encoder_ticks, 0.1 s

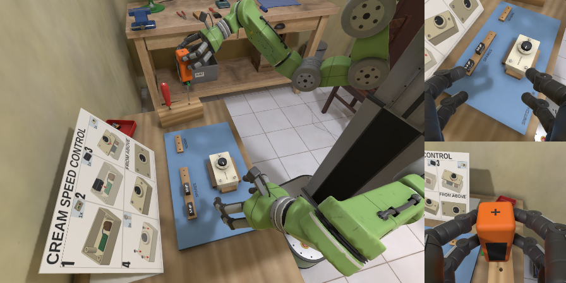R joints 53 -27 82 72 76 -95 77, 519 -476 284, 90 0 -43, 1 -100 1, 35, tips 18 -24 146, 18 27 146, -18 27 146, -18 -24 146. L joints -1 -8 84 37 83 -118 66, 572 20 188, 18 -68 -71, -97 -25 0, 74, tips 18 45 146, 18 -45 146, -18 -45 146, -18 45 146. Torso joints 699. Base. Camera 709 200 655, -25 -59 -77, -91 41 -2
2650,1743,2977,2869,2913,962,2929,35,18,-24,146,18,27,146,-18,27,146,-18,-24,146,2040,1960,3000,2466,2990,709,2801,74,18,45,146,18,-45,146,-18,-45,146,-18,45,146,699,0,0,2048

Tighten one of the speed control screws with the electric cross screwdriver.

2630,1732,3004,2864,2983,899,2932,20,18,11,127,18,-24,115,-18,-24,116,-18,24,116,2041,1959,3000,2466,2991,709,2801,74,18,45,146,18,-45,146,-18,-45,146,-18,45,146,699,0,0,2048
